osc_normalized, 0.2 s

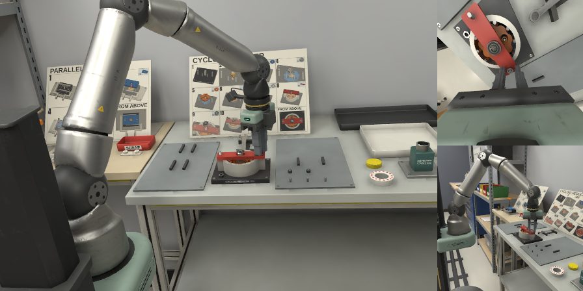R 422 -336 68, 0 -1 -100, 89 -46 0, 20. Base. Camera -603 -403 518, 91 16 -39, 14 -99 -10

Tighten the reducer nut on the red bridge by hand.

[0.000, 0.000, 0.000, -0.001, 0.000, 0.665, 0.63, 0.000, 0.000, 0.000]
